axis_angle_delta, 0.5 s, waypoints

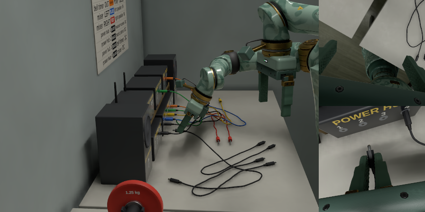R 585 -245 91, 47 -20 -86, -39 -92 0, 11. L 471 214 302, 0 0 -100, 0 -100 0, 110. Base. Camera 934 1148 622, -19 -94 -30, -98 21 -4

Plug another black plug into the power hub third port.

right position: 2.6 -5.3 -4.1; rotation: 0.00 0.01 1.00 2.5; gripper: 0.0
left position: 0.0 0.0 0.0; rotation: 0.98 -0.16 0.08 0.1
base: 0.0 0.0 0.0
